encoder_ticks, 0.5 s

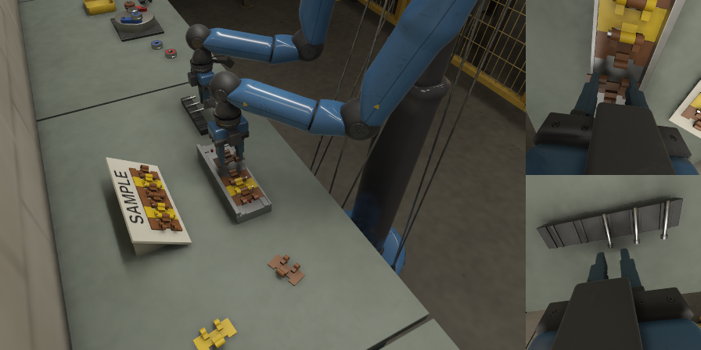R joints 21 -1 101 0 -100 -27, 410 -339 49, 0 0 -100, 10 -99 0, 24. L joints -36 11 91 0 -102 131, 423 -30 70, 0 0 -100, 99 10 0, 43. Torso joints 800. Base. Camera 623 731 797, -25 -65 -71, -93 36 0
2283,2041,3198,2050,906,1746,24,1641,2169,3086,2045,891,3544,43,800,0,0,2048

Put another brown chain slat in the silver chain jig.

2279,2042,3165,2050,938,1756,24,1654,2169,3067,2049,910,3527,33,800,0,0,2048
